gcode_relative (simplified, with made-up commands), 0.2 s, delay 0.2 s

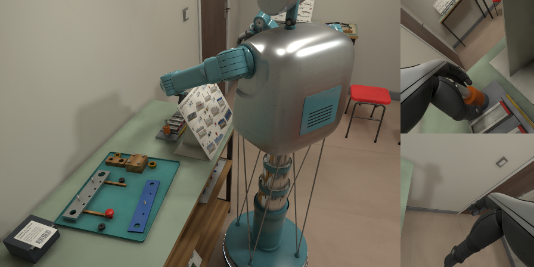R 515 -181 331, 0 0 -100, 100 0 0, 96, tips 15 -12 123, 21 106 124, 4 106 125. L 585 170 72, 1 0 -100, -63 77 -1, 48, tips 15 -15 124, 24 -78 125, 6 -78 125. Base. Camera -749 801 898, 72 -40 -57, -50 -87 -3

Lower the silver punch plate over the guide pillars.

T2 G91 G1 X-0.3 Y-0.6 Z32.2 A0.0 B0.0 C0.2 S48.1
